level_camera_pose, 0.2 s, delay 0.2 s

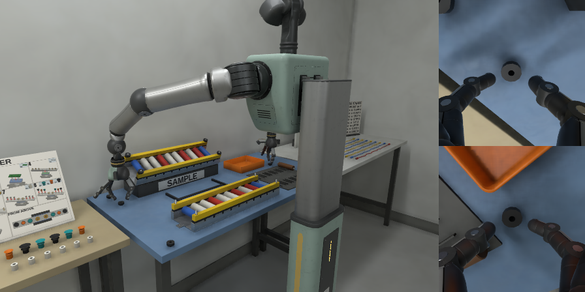R 332 538 1871, 0 100 0, -19 0 98, 38, tips 0 -29 145, 23 100 132, 0 27 147, -23 103 129. L -439 538 1257, 0 100 0, 100 0 2, 38, tips 0 29 145, 23 -102 129, 0 -27 147, -23 -103 129. Base. Camera 579, 0 23 97, 100 0 0
R583635718500600500481500598038t500500500i500500500m500500500r500500500 L390635564500600500600500502038t500500500i500500500m500500500r500500500 B500500500

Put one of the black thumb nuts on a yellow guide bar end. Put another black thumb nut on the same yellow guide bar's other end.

R583640718500600500481500598025t500506500i500503497m500491500 L390640565500600500600500502024t500493500i500499500m500509500
